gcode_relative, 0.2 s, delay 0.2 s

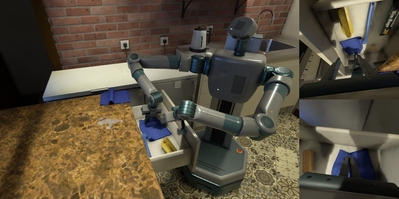R 381 -470 27, -17 -35 -92, -72 68 -13, 7. L 512 -252 208, -47 -47 -74, 71 -71 0, 70. Camera 1246 28 859, -73 -40 -55, -47 88 -1

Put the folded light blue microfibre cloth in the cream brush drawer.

T1 G91 G1 X-0.1 Y0.0 Z0.0 A0.0 B0.0 C0.0 S4.3
T2 G91 G1 X0.0 Y-0.1 Z0.0
